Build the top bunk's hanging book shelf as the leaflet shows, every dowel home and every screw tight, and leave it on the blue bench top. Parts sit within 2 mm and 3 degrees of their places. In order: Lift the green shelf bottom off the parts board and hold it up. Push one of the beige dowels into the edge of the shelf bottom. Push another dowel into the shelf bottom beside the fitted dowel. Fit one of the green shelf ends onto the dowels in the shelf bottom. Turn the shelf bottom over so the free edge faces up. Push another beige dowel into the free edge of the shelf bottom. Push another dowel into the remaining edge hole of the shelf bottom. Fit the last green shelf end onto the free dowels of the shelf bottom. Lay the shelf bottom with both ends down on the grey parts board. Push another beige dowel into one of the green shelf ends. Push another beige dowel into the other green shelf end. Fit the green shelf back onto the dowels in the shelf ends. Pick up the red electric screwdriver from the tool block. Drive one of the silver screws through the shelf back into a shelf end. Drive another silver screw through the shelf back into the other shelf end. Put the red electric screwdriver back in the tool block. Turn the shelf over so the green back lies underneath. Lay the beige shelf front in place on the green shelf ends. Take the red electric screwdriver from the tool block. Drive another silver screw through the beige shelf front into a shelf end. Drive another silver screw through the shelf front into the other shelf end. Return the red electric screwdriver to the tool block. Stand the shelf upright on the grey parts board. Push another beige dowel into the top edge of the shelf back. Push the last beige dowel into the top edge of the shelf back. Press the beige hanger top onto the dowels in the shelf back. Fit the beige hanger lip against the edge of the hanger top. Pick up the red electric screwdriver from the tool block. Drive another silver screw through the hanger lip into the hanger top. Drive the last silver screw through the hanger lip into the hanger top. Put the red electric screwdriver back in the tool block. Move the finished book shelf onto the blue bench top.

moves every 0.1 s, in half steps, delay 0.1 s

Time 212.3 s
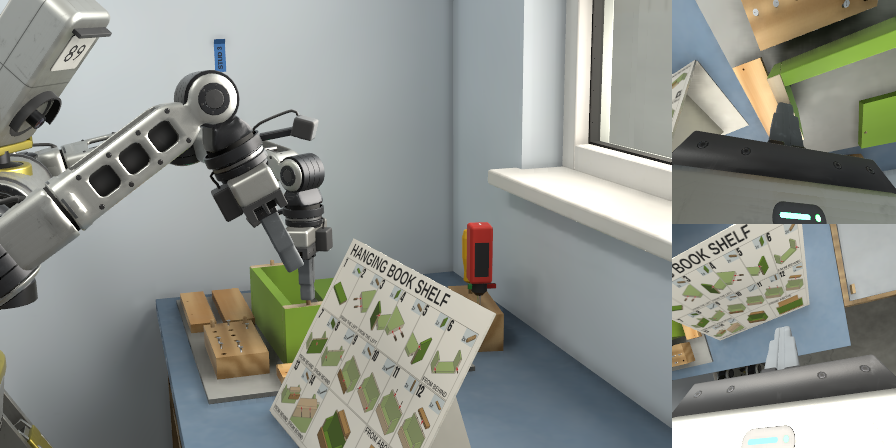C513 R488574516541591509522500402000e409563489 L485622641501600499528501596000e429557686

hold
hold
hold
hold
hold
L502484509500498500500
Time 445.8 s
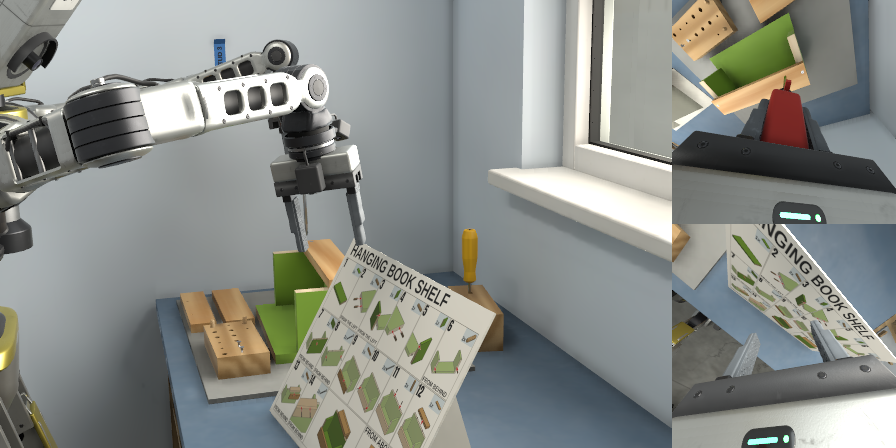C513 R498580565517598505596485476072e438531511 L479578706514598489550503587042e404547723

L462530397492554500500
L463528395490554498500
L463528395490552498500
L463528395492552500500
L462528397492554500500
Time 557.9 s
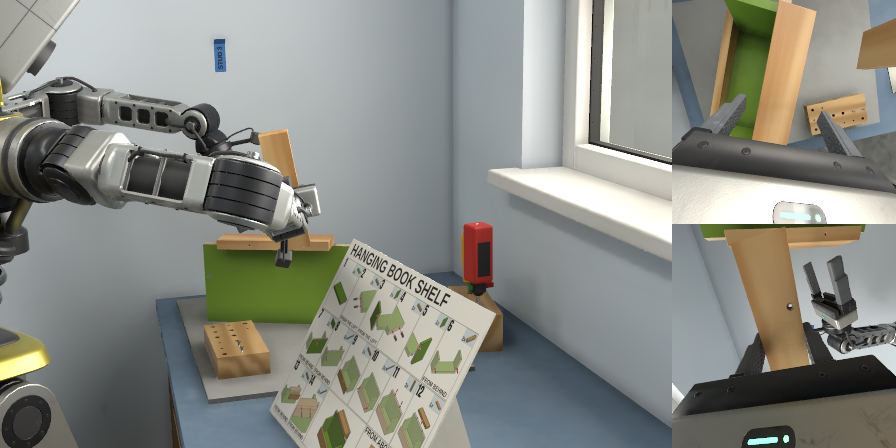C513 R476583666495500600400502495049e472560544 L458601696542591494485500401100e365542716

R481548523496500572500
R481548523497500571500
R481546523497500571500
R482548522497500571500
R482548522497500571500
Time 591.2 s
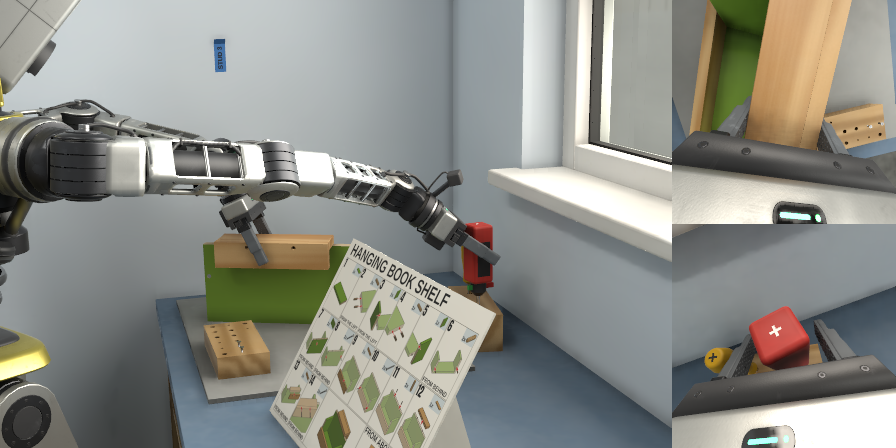C513 R569613672582558505507499400080e473563622 L465617695542591494484500401076e373553710

hold
R500500500500500500460
R500500500500500500460
R500500500500500500460
R501500501500498500490
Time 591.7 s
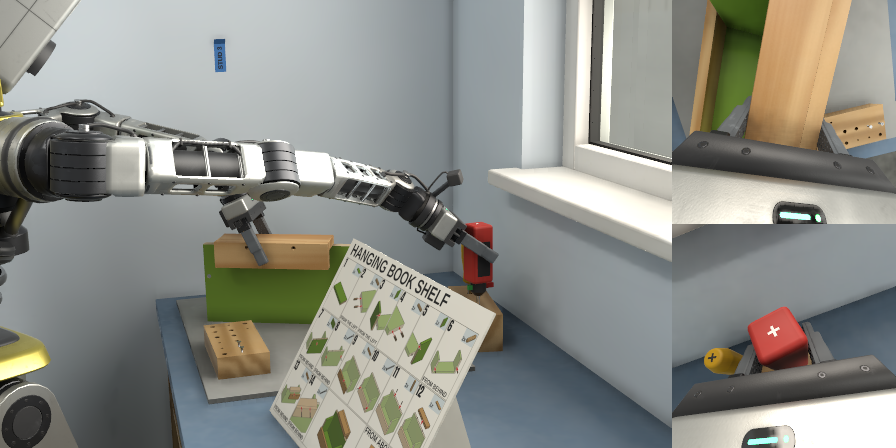C513 R569613672582557505507499400050e474563622 L465617695542591494484500401076e373553710

R501500501499498499490
R500500500499500499490
hold
hold
R500498500
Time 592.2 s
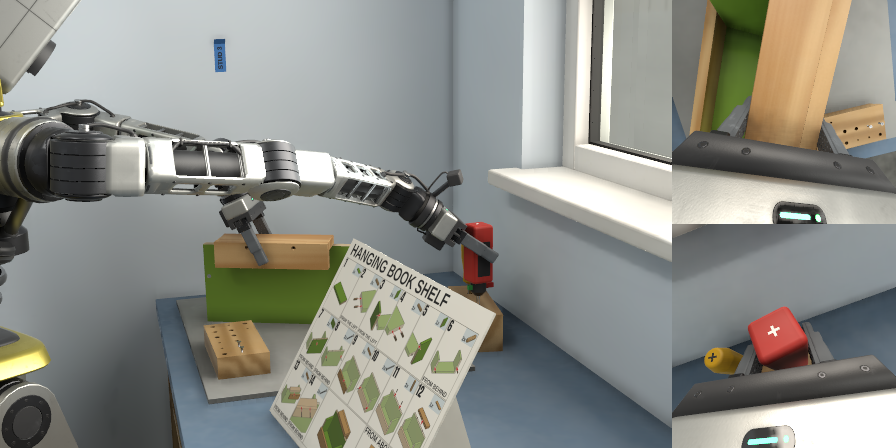C513 R569613672582557505507499400050e474563621 L465617695542591494484500401076e373553710

R501486501
R501472501
R500452500
R497438500
R499430499
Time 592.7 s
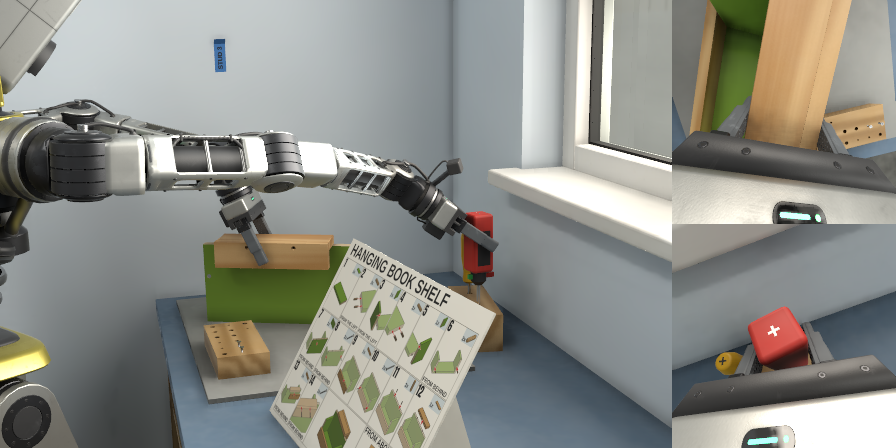C513 R569604672582557505507498400050e476557618 L465617695542591494484500401076e373553710

R497428497
R481434485500504500500e515442457
R459442470500508500500e520434439
R442446455501510501500e519434423
R430448445501512501500e513442417
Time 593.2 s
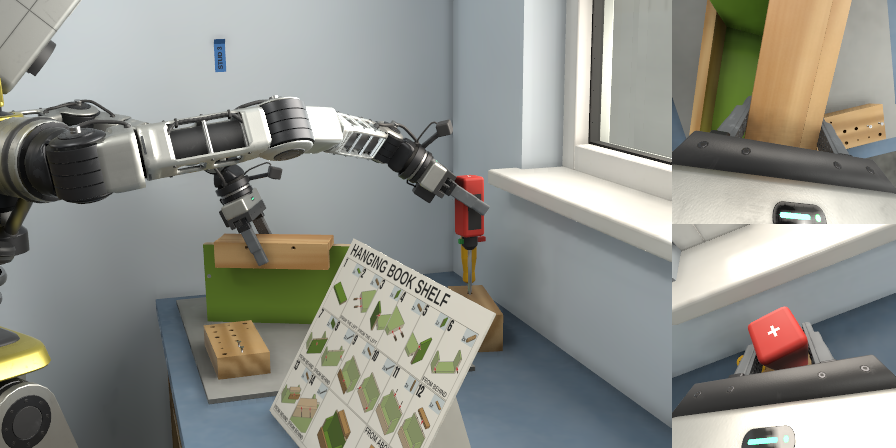C513 R562587666582557502503498400050e480541605 L465617695542591494484500401076e373553710

R425446442500514500500e507452425
R422448442500514500500e501460431
R422446442501514501500
R422448442501514501500
R423446443500516500500
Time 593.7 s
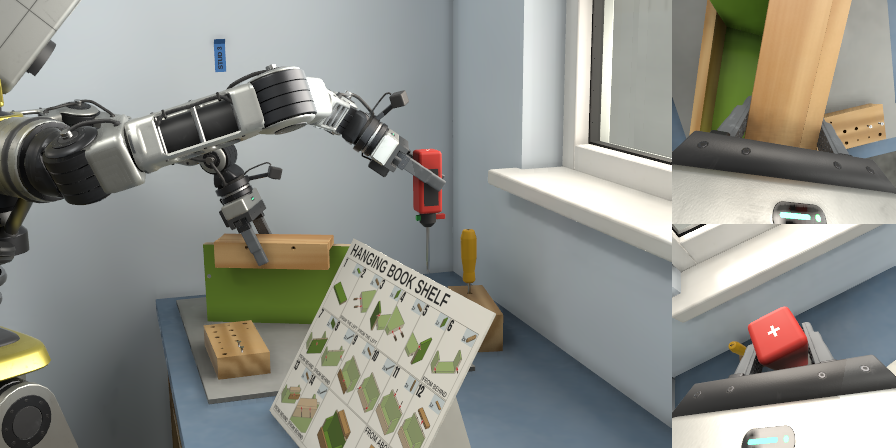C513 R541573651582557493491500400050e481531585 L465617695542591494484500401076e373553710

R424448445500516500500
R434456452500512500500
R452466463500510500500e493484471
R473480479
hold
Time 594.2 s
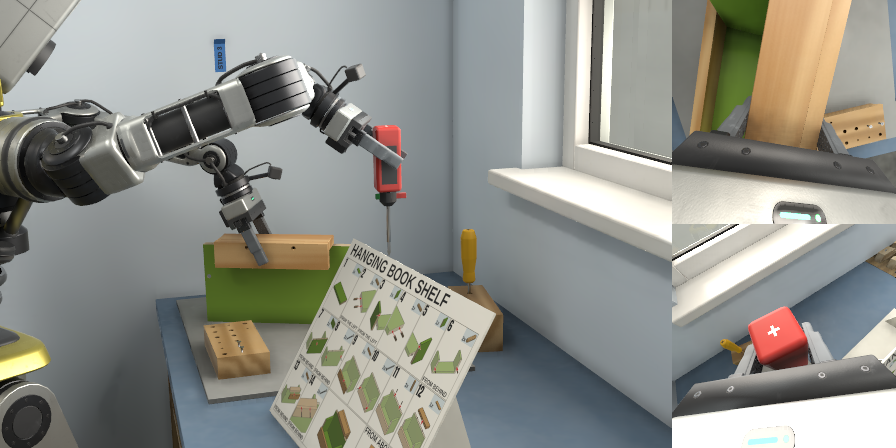C513 R526562640581557485482500402050e479527576 L465617695542591494484500401076e373553710

R497500500
hold
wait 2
R500500503 L499500501
R498500504 B500500498
R498498504 L497500503 B500500495
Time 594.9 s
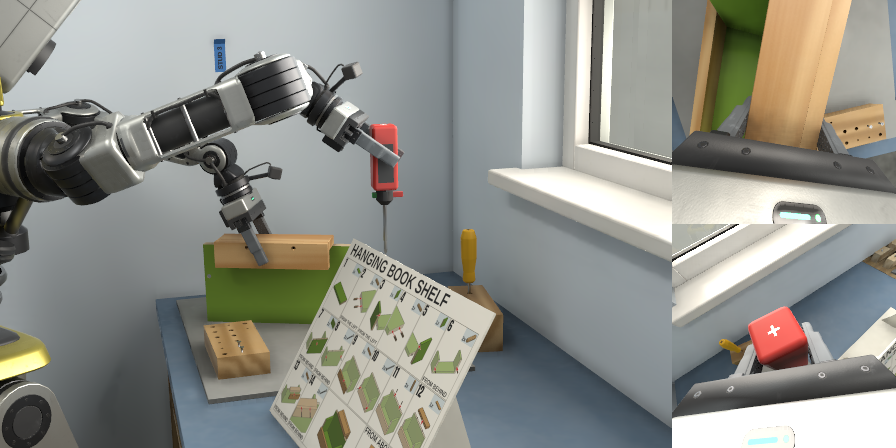C513 R526563640581557485481500402049e479527576 L465617695542591494484500401076e373553710

R498498507500498500500 L498500504 B500500493
R498498510 L497500503500500500500 B500500492
R498500513500498500500 L496500504500500500500 B500500490
R496498517500496500500 L491500508500498500500 B500500488
R496498522 L491500511500498500500 B500500486
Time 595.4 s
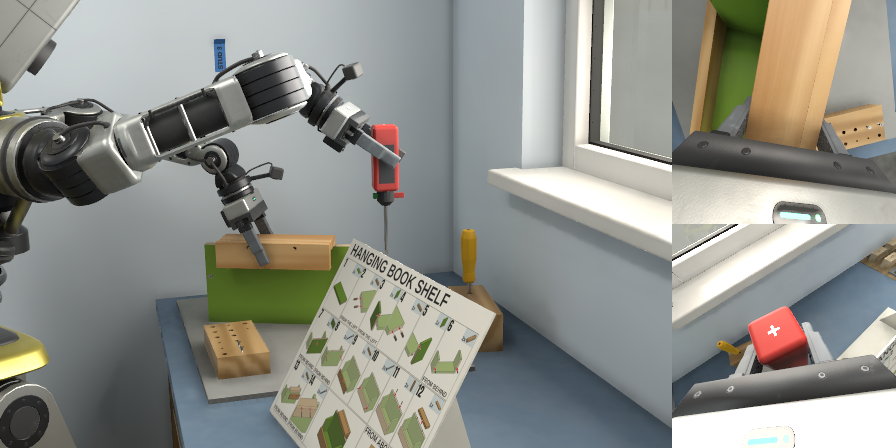C513 R526563637581557483480500402049e478527574 L466617694542591494484500401076e374552712

R495498527500496500500 L490500512499498501500 B500500485
R495498529500494500500 L487500515500498500500 B500500483
R493498534500494500500 L484500518500498500500 B500500482
R493498537500494500500 L482500519500496500500 B500500481
R494498541501492499500 L481500520499496499500 B500500480
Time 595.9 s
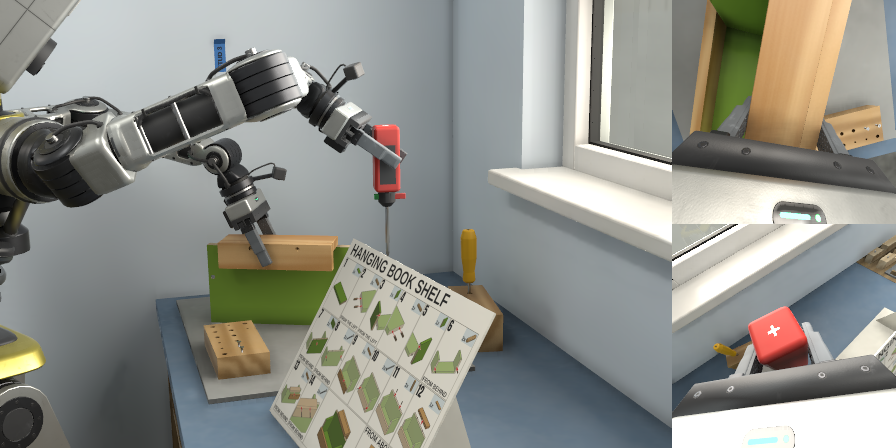C513 R526563635580557482478499402049e476525573 L467617692541591493483500402076e377551714

R493498542501492499500 L479500525499496499500 B500500478
R491500546500492500500 L479500525499496499500 B500500477
R491500549501492501500 L478500526500494500500 B500500477
R492500551500490500500e496490537 L475500529500494500500e477488519 B500500477
R491498552500490500500 L475500532500494500500 B500500476
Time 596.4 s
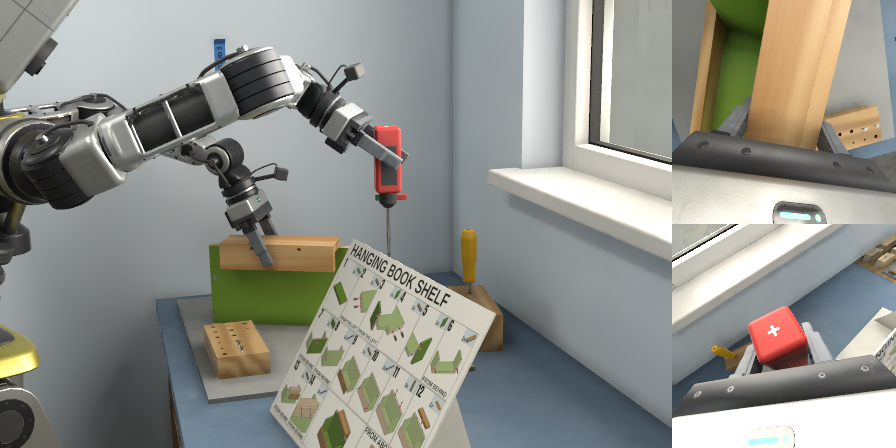C513 R527563634580557482477500403049e473524573 L468617691541591493482500402076e380549718

R489496553500490500500 L475500532500494500500 B500500475
R489498553500490500500 L475500532500494500500 B500500476
R491500555500490500500 L473500533500494500500 B500500476
R491498558500490500500 L472500534500492500500 B500500476
R489498556500490500500 L473500533500492500500 B500500476
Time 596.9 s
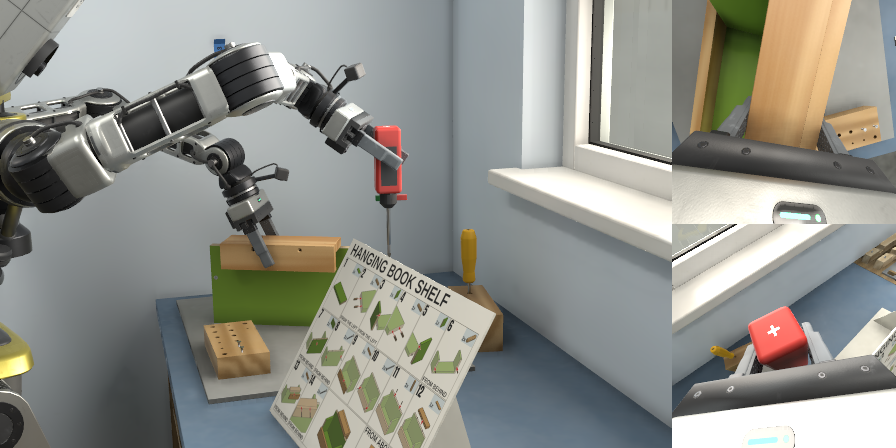C513 R527563633580557481478500403049e469523573 L469617691541591492481500402076e382548722

R489498553501490499500 L473500533500494500500 B500500477
R491498552501490499500 L473500533500494500500 B500500478
R491498552500492500500 L473500533500494500500 B500500479
R489498553500492500500e494494538 L473500533500494500500 B500500480
R489498551500492500500 L475500532500494500500 B500500481
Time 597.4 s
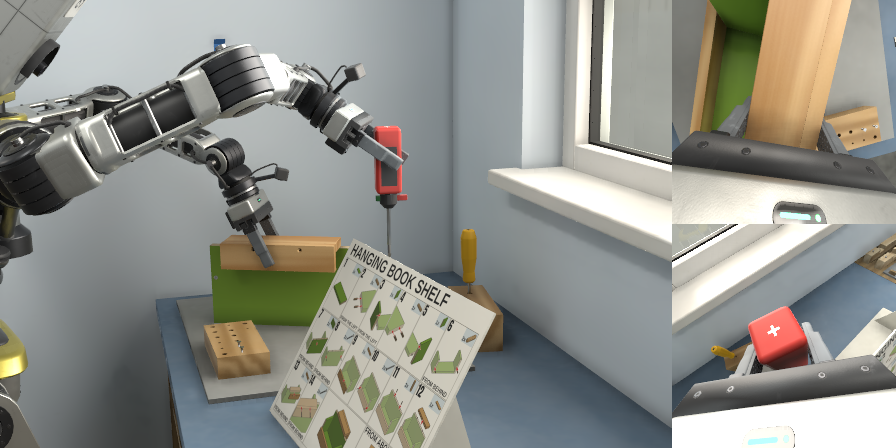C513 R527563633580557482477500403049e465523574 L469617691542591492481500402076e384547725

R491496546500492500500 L475500532500494500500 B500500482
R491498544500492500500 L476500530500492500500 B500500483
R493498542500492500500 L476500530500492500500 B500500485
R491498541500492500500 L478500529500492500500 B500500487
R493496537500494500500 L479500527500492500500 B500500489
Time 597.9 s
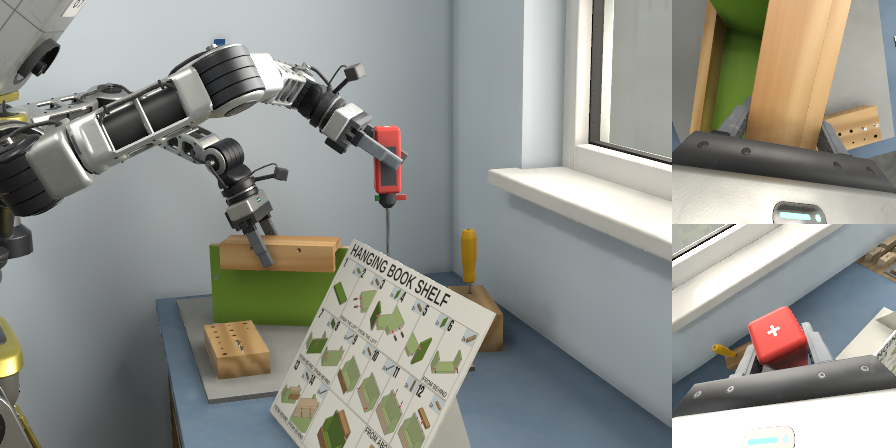C513 R527563635580557482479500402049e463524576 L468617691542591492481500402076e384546728

R493498531500494500500 L482500525500492500500e484494509 B500500490
R493498528 L484500521500494500500e486492508 B500500492
R495498524501496499500 L487500518500494500500 B500500494
R495498521 L488500516500494500500 B500500496
R495498515500496500500 L489500515500492500500
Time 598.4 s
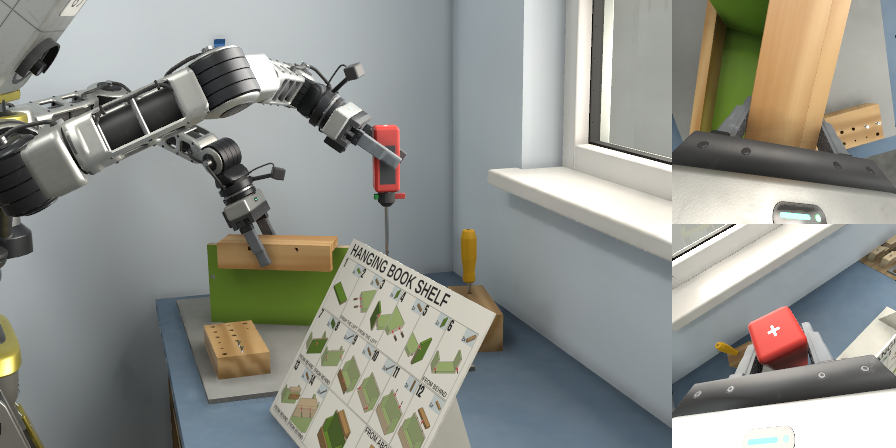C513 R526563637581557484480501402049e461524578 L467617692542591492481500402076e383545730

R497496511 L492500512
R497496508 L495500510
R497498506 L495500507
hold
R499498501
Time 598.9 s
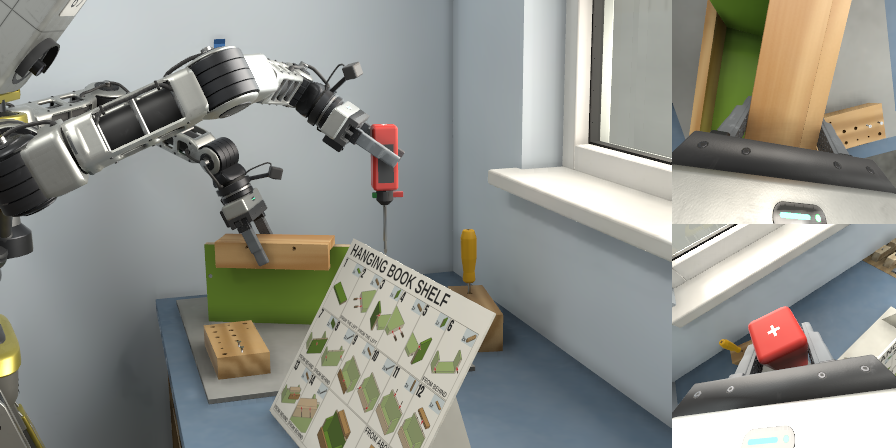C513 R526563640581557485481500402049e461525579 L466617694542591493483500402076e382545730

hold
hold
hold
L500500500500500500500
hold
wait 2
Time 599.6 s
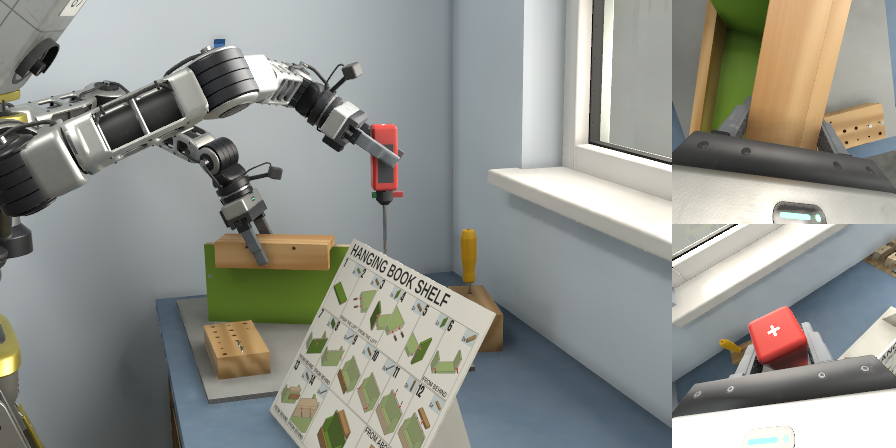C513 R525563640581557485481500402049e461525579 L465617694542591493483500402076e382545730

hold
hold
hold
hold
hold
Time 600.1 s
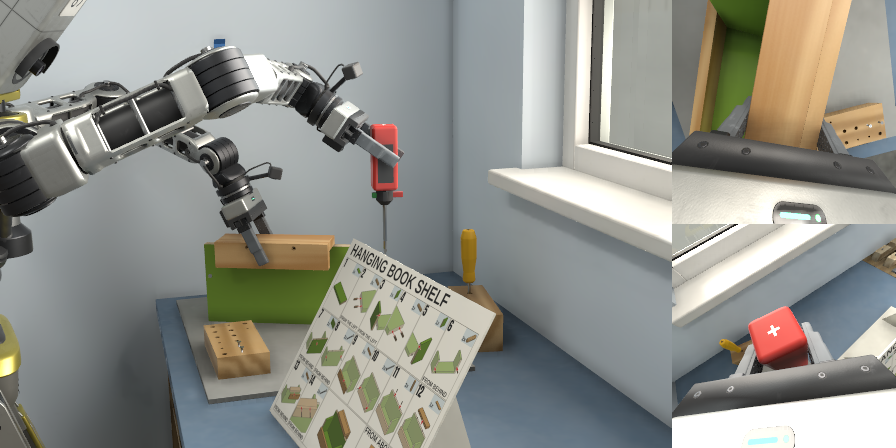C513 R526563640581557485481500402049e461525579 L465617694542591493483500402076e382545730

hold
hold
hold
hold
hold
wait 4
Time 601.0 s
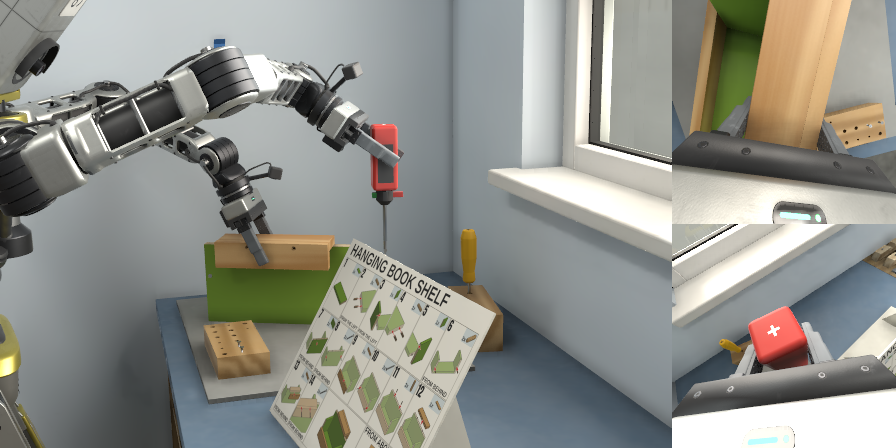C513 R526563640581557485481500402049e461525579 L465617694542591493482500402076e382545730

hold
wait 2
R476510500501504501500
R448524499501506504500
R425538498501510507500
R411544498504512510500
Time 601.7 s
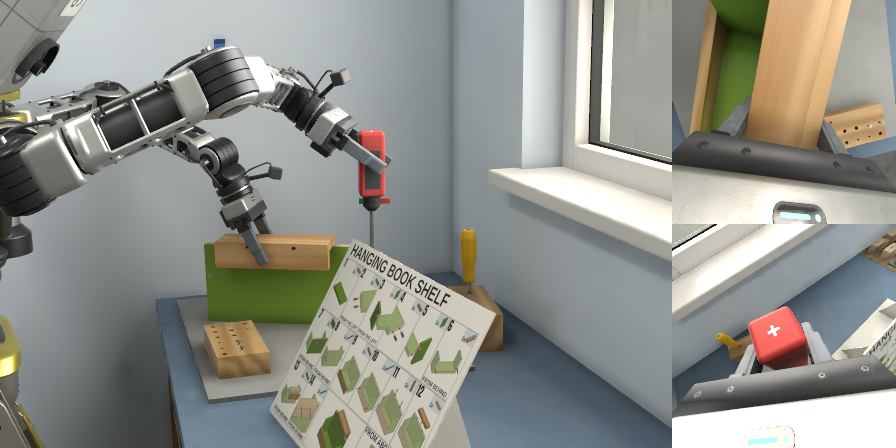C513 R516567639578559482477501403049e461525579 L465617694542591493482500402076e382545730

R404548499504514510500
R404550499504514510500e498506518
R402550500504514510500
R401548499504514510500e493500528
R401550499504512510500e486490535
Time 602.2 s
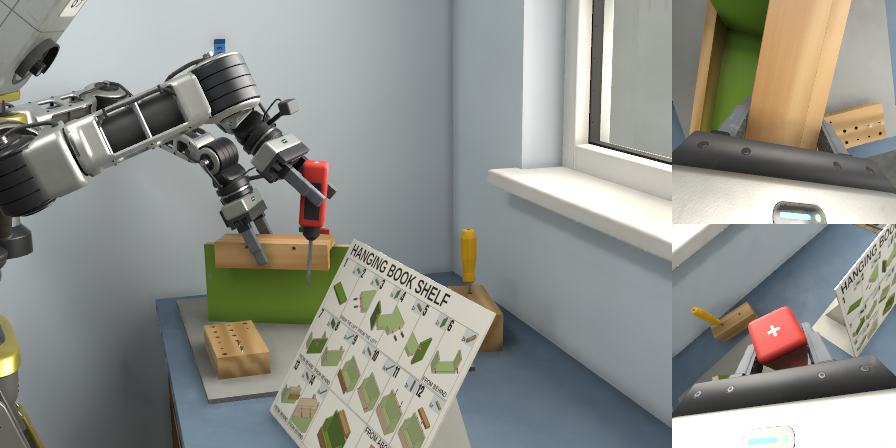C513 R490581639570567476465502406049e461526583 L465617694542591493482500402076e382545730

R402548497502514509500e480482540
R405548498502514509500e481490542
R415548499502512509500e478488542
R443548500501508507500e484498533
R475542499
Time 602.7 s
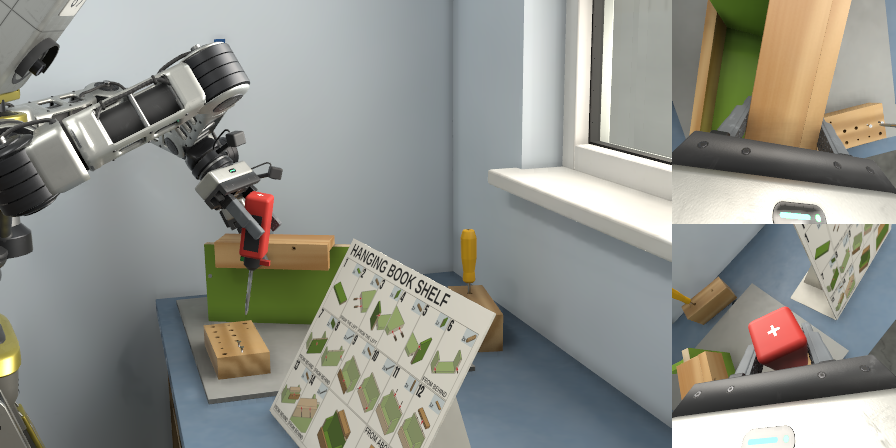C513 R468594639563572470456502410049e456524594 L465617694542591493482500402076e382545730

R493528498
hold
R499498501501500501500
hold
hold
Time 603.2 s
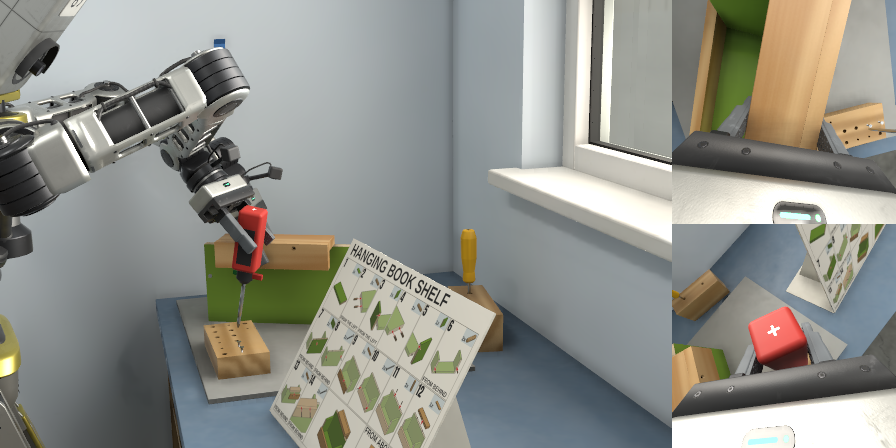C513 R467598639562573470455502411049e456526595 L465617694542591493482500402076e382545730

hold
hold
hold
hold
hold
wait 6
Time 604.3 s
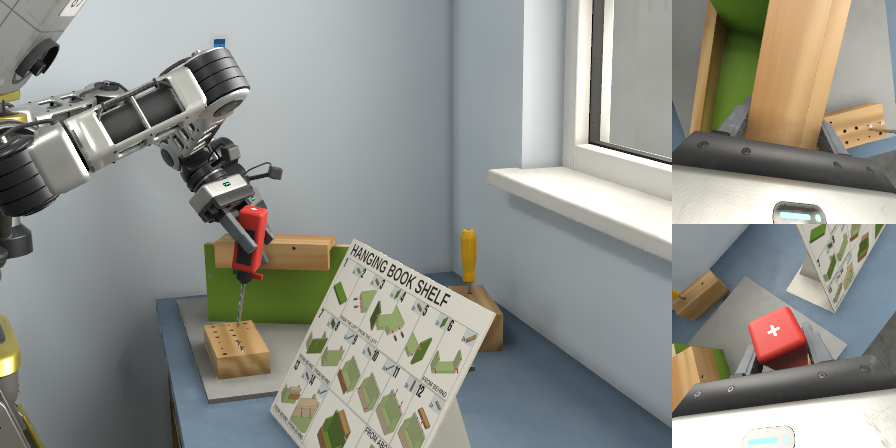C513 R467598639562573470455502411049e456526595 L466617694542591493482500402076e382545730

hold
hold
hold
hold
hold
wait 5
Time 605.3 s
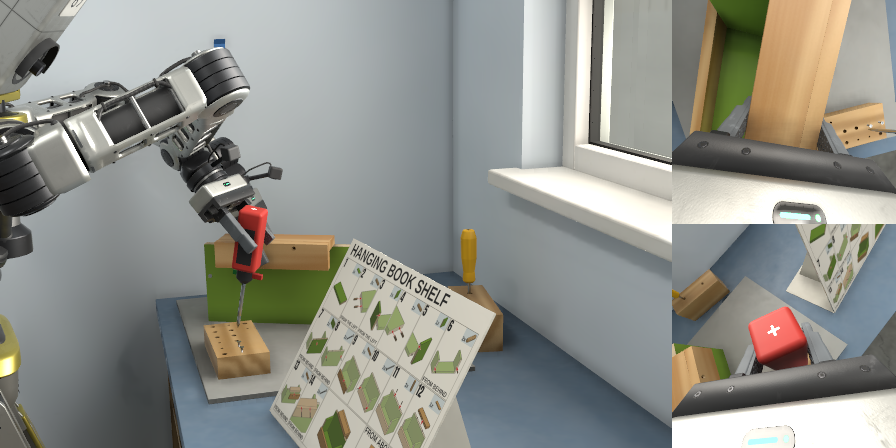C513 R467598639562573470455502411049e456526595 L466617694542591493482501402076e382545730

hold
hold
hold
hold
hold
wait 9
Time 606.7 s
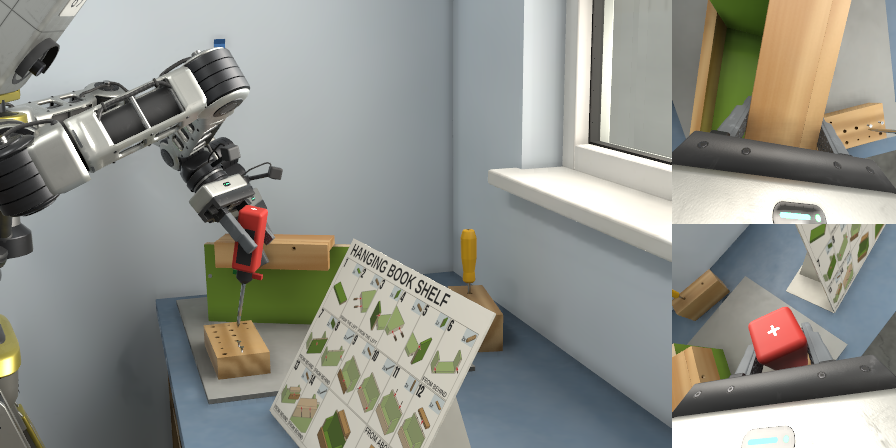C513 R467598639562573470455502411049e456526595 L466617694542591493482500402076e382545730

hold
hold
hold
hold
hold
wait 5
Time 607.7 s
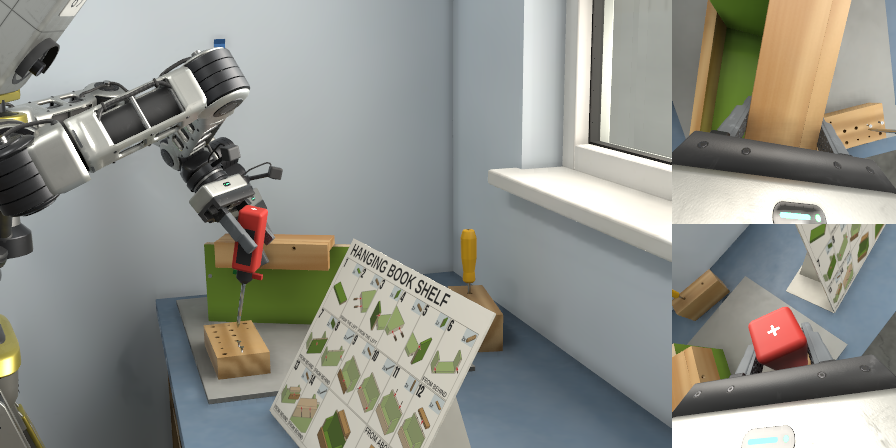C513 R467598639562573470455502411048e456526595 L466617694542591493482500402076e382545730

hold
hold
hold
hold
hold
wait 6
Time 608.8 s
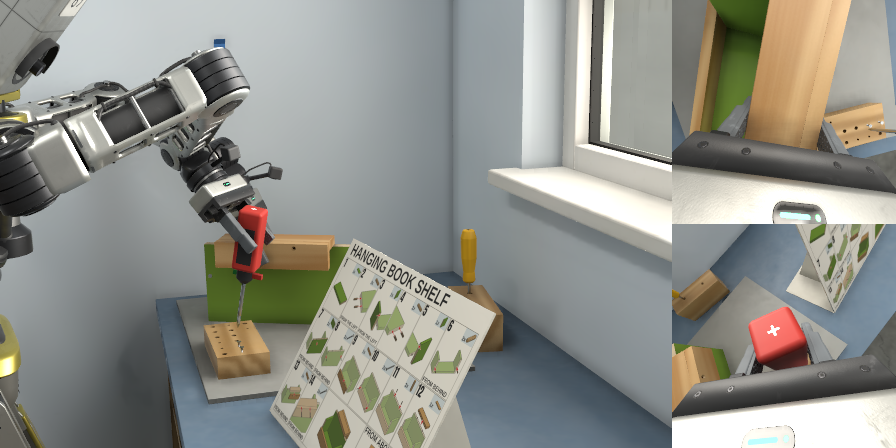C513 R467598639562573470455502411048e456526595 L465617694542591493482500402076e382545730

hold
hold
hold
hold
hold
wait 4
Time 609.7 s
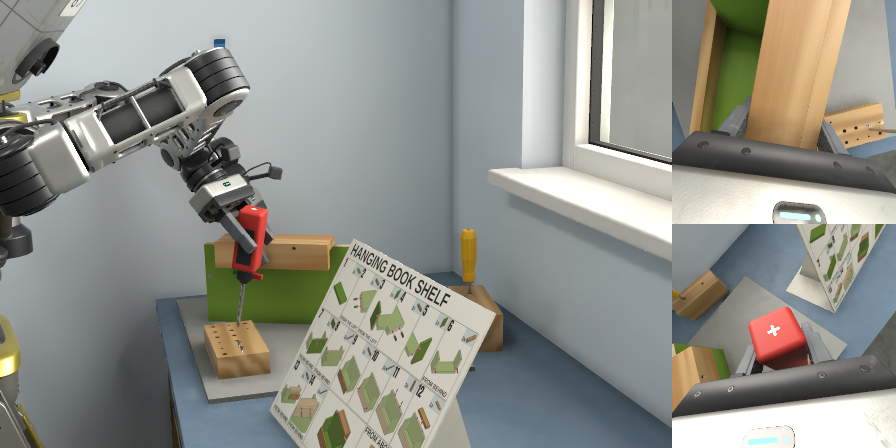C513 R467598639562573470455502411048e456526595 L465617694542591493482500402076e382545730

hold
hold
hold
hold
hold
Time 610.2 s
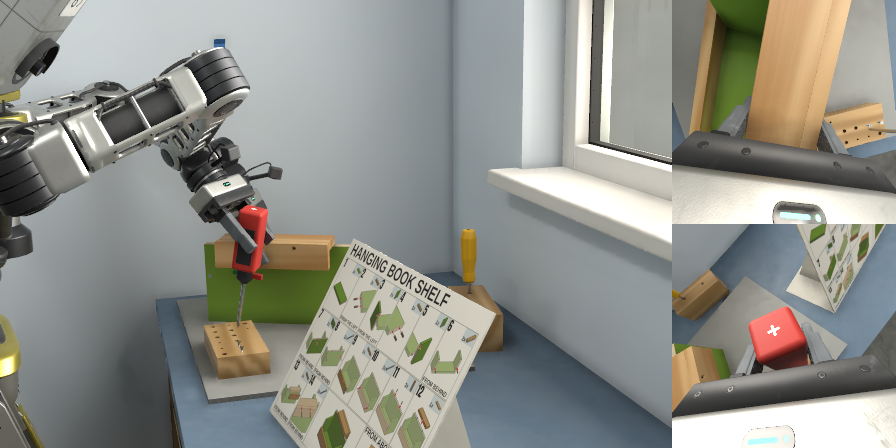C513 R467598639562573470455502411048e456526595 L465617694542591493482500402076e382545730

hold
hold
hold
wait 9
R498514504
R498526507
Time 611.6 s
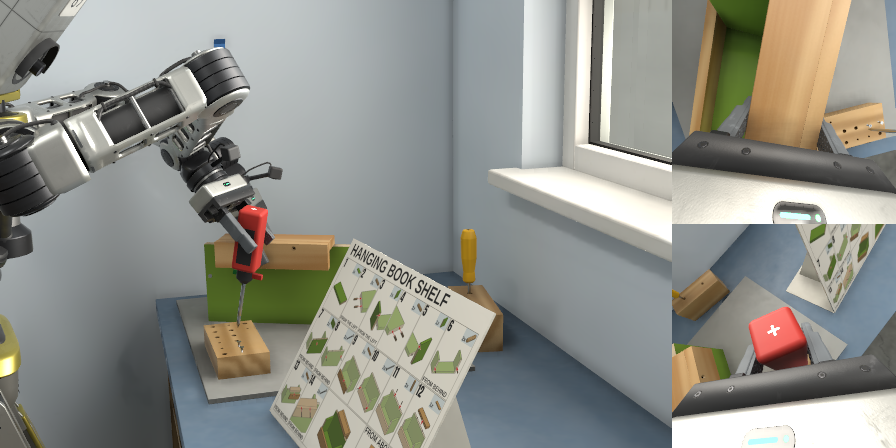C513 R467599639562573470455502411048e456526595 L465617694542591493482500402076e382545730

R497528506
R497524506
R497518503
R497512503
R497508500
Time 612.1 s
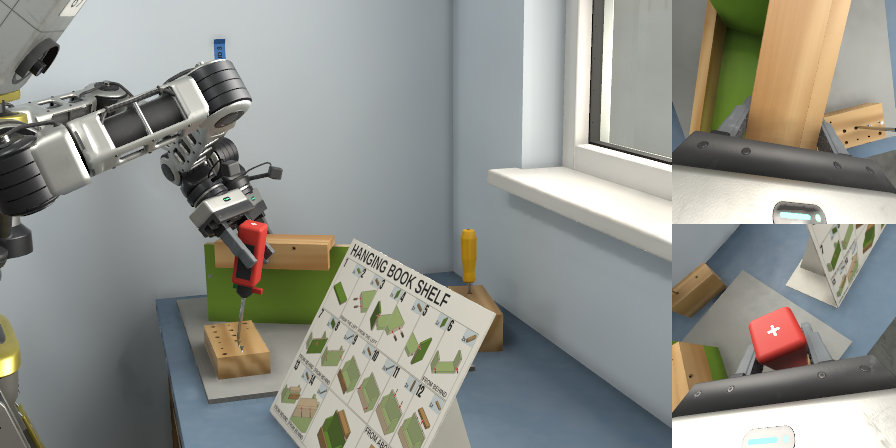C513 R466605641562573470455502411048e456530598 L465617694542591493482500402076e382545730

R497508500
R499504501500498500490
R499502501
hold
hold
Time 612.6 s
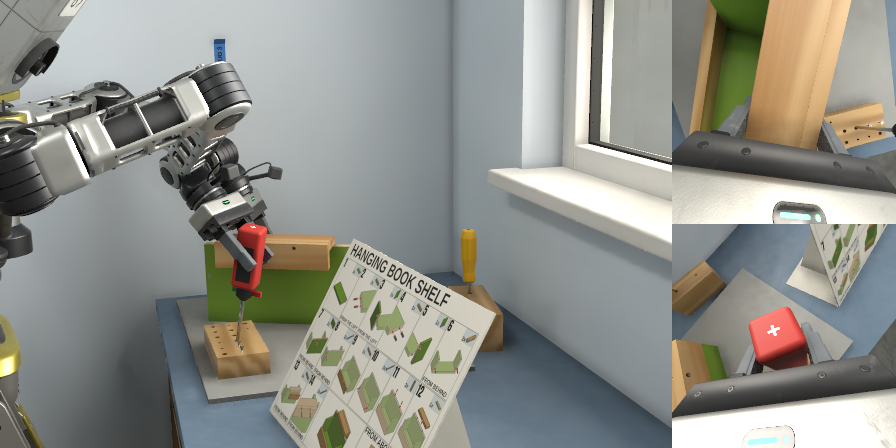C513 R466606641562573471456502410048e456531598 L465617694542591493482500402076e382545730

hold
hold
hold
hold
hold
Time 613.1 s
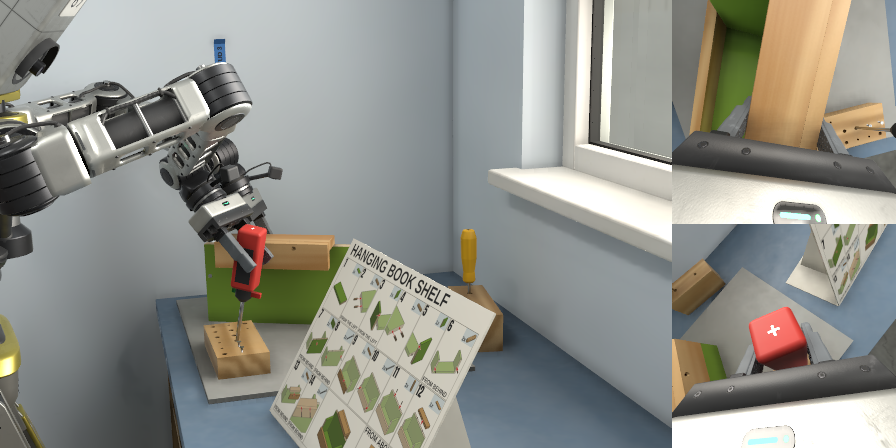C513 R466606641562573471456502410048e457531598 L465617694542591493482500402076e382545730

hold
hold
hold
hold
hold
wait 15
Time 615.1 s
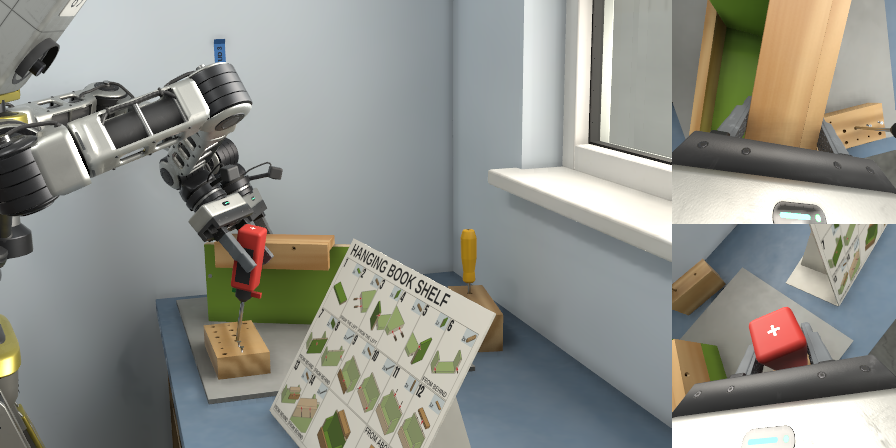C513 R466606641562573471456502410048e457531598 L465617694542591493482500402076e382545730

hold
hold
hold
hold
hold
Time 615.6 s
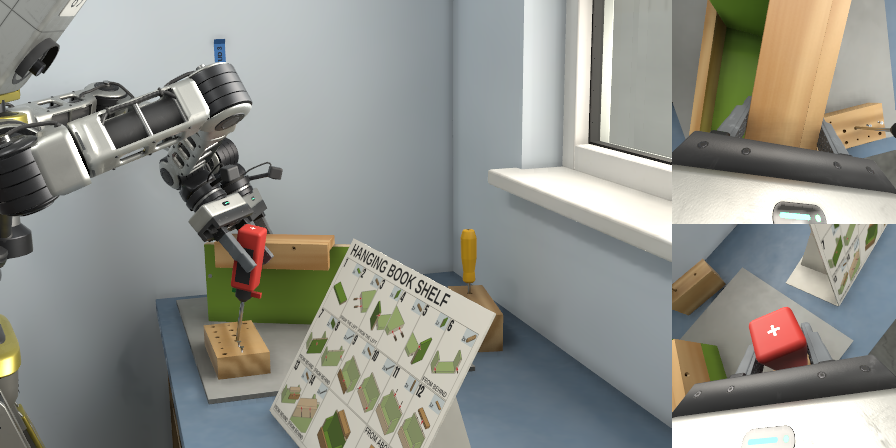C513 R466606641562573471456502410048e457531598 L465617694542591493482500402076e382545730

hold
hold
hold
R506504497501500504500
R512510492504500510500
